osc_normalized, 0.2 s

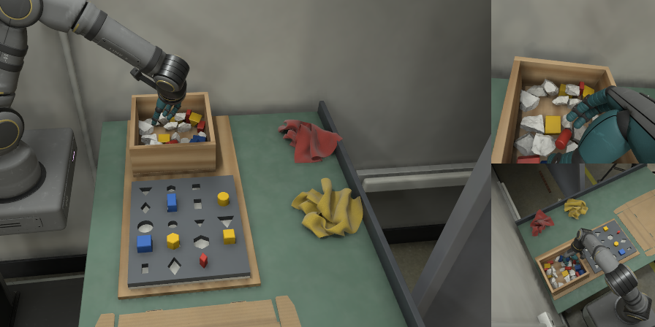R 402 143 151, -43 3 -90, 55 80 -24, 44, tips 13 11 104, 18 67 105, 4 68 106. Base. Camera 421 -851 897, 15 72 -67, 99 -16 5

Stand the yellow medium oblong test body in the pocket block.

[0.006, 0.060, -0.032, 0.027, -0.120, 0.176, -0.09, 0.000, 0.000, 0.000, 0.000, 0.000, 0.000, 0.000, 0.000, 0.000, 0.000, 0.000, 0.000]
